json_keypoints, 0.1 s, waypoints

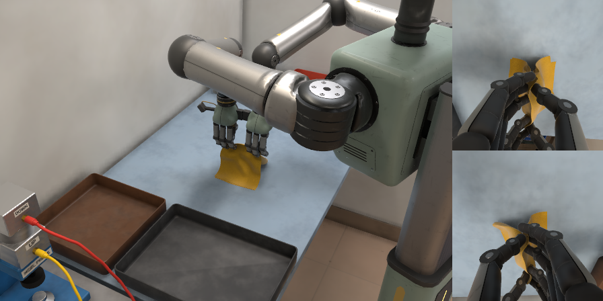R 456 -4 110, 3 1 -100, -38 93 0, 0, tips 0 -12 145, 23 -6 144, 0 6 147, -23 -2 146. L 552 37 109, -3 -1 -100, 38 -93 0, 2, tips 0 14 145, 23 3 145, 0 -5 146, -23 1 145. Base. Camera -369 875 933, 61 -55 -56, -67 -74 0
{"right": {"points": [453.2, -5.7, 229.8, 460.3, -13.5, 109.8, 452.7, 5.5, 109.8], "thumb": [0.0, -11.7, 144.6], "index": [23.0, -6.4, 143.8], "middle": [0.0, 6.5, 147.3], "ring": [-23.0, -2.0, 145.9]}, "left": {"points": [555.4, 38.3, 229.3, 556.3, 27.2, 109.3, 548.1, 47.2, 109.3], "thumb": [0.0, 14.3, 144.8], "index": [23.0, 3.2, 145.1], "middle": [0.0, -5.0, 146.2], "ring": [-23.0, 0.7, 145.2]}, "base": [0.0, 0.0, 0.000]}

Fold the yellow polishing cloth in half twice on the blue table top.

{"right": {"points": [454.6, -6.1, 249.8, 460.2, -13.3, 129.7, 452.8, 5.3, 129.9], "thumb": [0.0, 0.4, 139.0], "index": [23.0, -6.6, 143.7], "middle": [0.0, -2.4, 143.8], "ring": [-23.0, -6.5, 143.7]}, "left": {"points": [553.2, 36.6, 249.3, 555.8, 27.9, 129.2, 548.6, 46.5, 129.4], "thumb": [0.0, 2.6, 140.0], "index": [23.0, 5.8, 143.5], "middle": [0.0, 0.8, 144.2], "ring": [-23.0, 3.4, 143.7]}, "base": [-0.1, 0.0, -0.001]}
